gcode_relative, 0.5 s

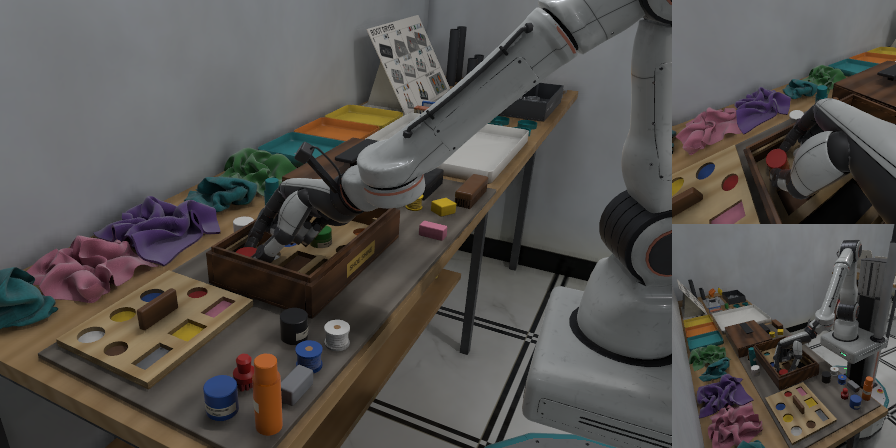R 640 178 59, 53 40 -75, 62 -79 2, 17, tips 21 42 177, 21 96 178, 9 64 89, -14 60 80, -31 59 73. Camera 150 904 536, 38 -81 -44, -90 -43 1

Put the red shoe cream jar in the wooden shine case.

G91 G1 X-0.3 Y0.7 Z-3.4 A0.0 B0.0 C0.0 S1.7
